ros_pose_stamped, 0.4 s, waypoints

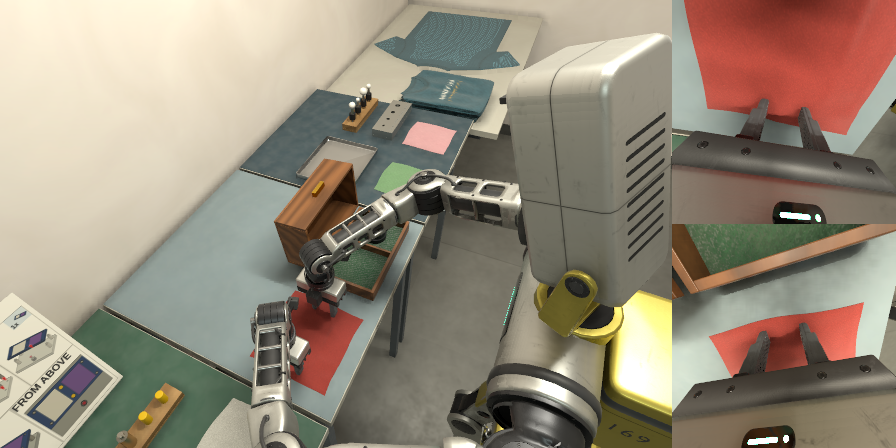R 493 -53 13, 0 1 -100, -100 0 0, 43. L 493 113 13, 0 0 -100, -100 0 0, 43. Base. Camera 159 388 910, 36 -58 -73, -88 -47 -6
right_pose: {position: {x: 0.4925, y: -0.0526, z: 0.0134}, orientation: {x: -0.707, y: 0.707, z: 0.003, w: 0.001}}
right_gripper: {position: 0.0425}
left_pose: {position: {x: 0.4933, y: 0.1133, z: 0.0133}, orientation: {x: 0.708, y: -0.706, z: 0.001, w: 0.001}}
left_gripper: {position: 0.0429}
base: {forward: 0.0000, left: 0.0000, turn_left: 0.000}

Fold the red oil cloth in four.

right_pose: {position: {x: 0.4926, y: -0.0525, z: 0.0094}, orientation: {x: -0.707, y: 0.707, z: 0.003, w: -0.003}}
right_gripper: {position: 0.0385}
left_pose: {position: {x: 0.4924, y: 0.1129, z: 0.0093}, orientation: {x: 0.708, y: -0.706, z: -0.004, w: 0.001}}
left_gripper: {position: 0.0379}
